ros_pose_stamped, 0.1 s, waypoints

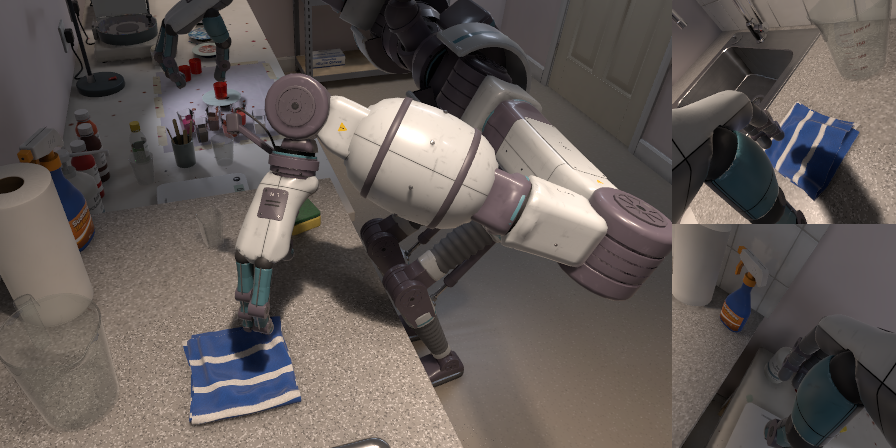R 612 87 375, 0 0 -100, 100 0 0, 52, tips 21 22 153, 29 94 155, 6 94 154. L 573 550 256, -5 -8 -100, -52 -85 10, 112, tips 22 8 153, 30 -124 155, 6 -124 154. Camera 650 1127 832, -22 -75 -63, -96 28 1
right_pose: {position: {x: 0.6124, y: 0.0873, z: 0.3754}, orientation: {x: -0.708, y: -0.706, z: 0.000, w: 0.001}}
right_gripper: {position: 0.0519}
right_thumb: {thumb_x: 0.0212, thumb_y: 0.0219, thumb_z: 0.1532}
right_index: {index_x: 0.0295, index_y: 0.0943, index_z: 0.1550}
right_middle: {middle_x: 0.0058, middle_y: 0.0942, middle_z: 0.1543}
left_pose: {position: {x: 0.5730, y: 0.5499, z: 0.2559}, orientation: {x: 0.962, y: -0.269, z: -0.014, w: 0.047}}
left_gripper: {position: 0.1123}
left_thumb: {thumb_x: 0.0216, thumb_y: 0.0084, thumb_z: 0.1534}
left_index: {index_x: 0.0299, index_y: -0.1245, index_z: 0.1548}
left_middle: {middle_x: 0.0058, middle_y: -0.1241, middle_z: 0.1545}

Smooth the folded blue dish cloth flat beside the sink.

right_pose: {position: {x: 0.6127, y: 0.0876, z: 0.3757}, orientation: {x: -0.703, y: -0.711, z: 0.002, w: 0.000}}
right_gripper: {position: 0.0523}
right_thumb: {thumb_x: 0.0216, thumb_y: 0.0213, thumb_z: 0.1535}
right_index: {index_x: 0.0295, index_y: 0.0935, index_z: 0.1545}
right_middle: {middle_x: 0.0055, middle_y: 0.0938, middle_z: 0.1545}
left_pose: {position: {x: 0.5396, y: 0.5455, z: 0.3032}, orientation: {x: 0.932, y: -0.357, z: -0.024, w: 0.058}}
left_gripper: {position: 0.1119}
left_thumb: {thumb_x: 0.0217, thumb_y: 0.0085, thumb_z: 0.1535}
left_index: {index_x: 0.0300, index_y: -0.1243, index_z: 0.1549}
left_middle: {middle_x: 0.0058, middle_y: -0.1237, middle_z: 0.1544}
